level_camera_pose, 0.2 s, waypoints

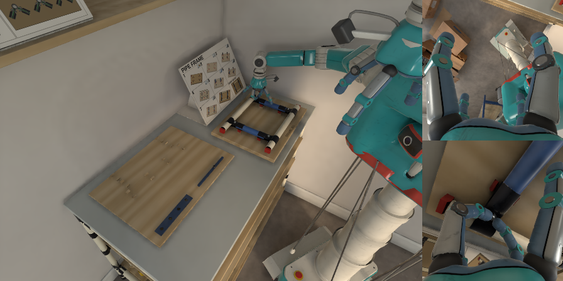R 249 767 1110, 6 100 -4, -70 1 -72, 6, tips 0 -10 112, 88 0 115, 0 9 112, -91 0 113. L 248 225 291, 0 100 0, -45 0 89, 126, tips 0 73 123, 73 0 123, 0 -73 123, -73 0 123. Base. Camera 1616, 0 70 72, 100 0 0
R562692528506600496430501428006t500500500i500500500m500500500r500500500 L562556323500600500455500589126t500500500i500500500m500500500r500500500 B500500500

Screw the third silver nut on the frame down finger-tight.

R562692528506600496430501428009t500498500i502500499m500502500r499500500
